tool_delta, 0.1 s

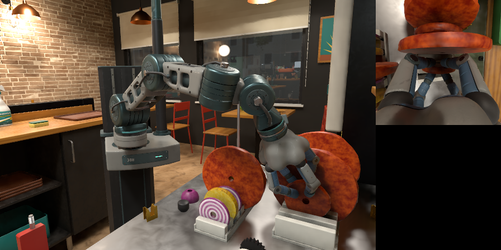R 262 262 558, 48 86 17, 28 3 -96, 25, tips 0 -21 155, 20 0 156, 0 23 157, -22 0 156. Base. Camera 382, 0 19 98, 100 3 0

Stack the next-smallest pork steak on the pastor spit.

R513490450502505498481t500527484i461500470m500457468r540500470
